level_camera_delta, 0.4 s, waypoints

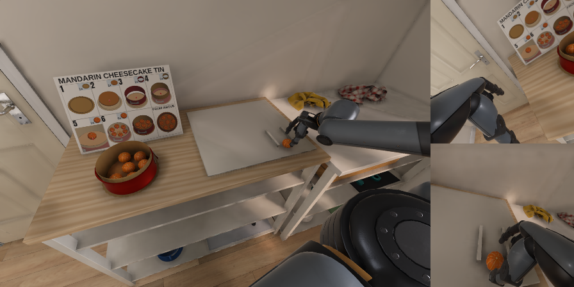R 311 461 532, -29 95 4, 20 2 98, 37, tips 17 10 124, 27 83 125, 6 43 75, -13 40 67. L -577 363 190, 0 100 0, 47 0 -88, 66, tips 17 11 123, 28 -100 125, 6 -44 75, -13 -40 67. Base. Head -28 43. Camera 516, 0 68 73, 100 0 0

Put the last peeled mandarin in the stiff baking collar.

R500523499500500500502t500499500i500501500m500500499r500500500 L500500500500500500501t500500500i501496499m500500500r500500500 B500500500 E500500
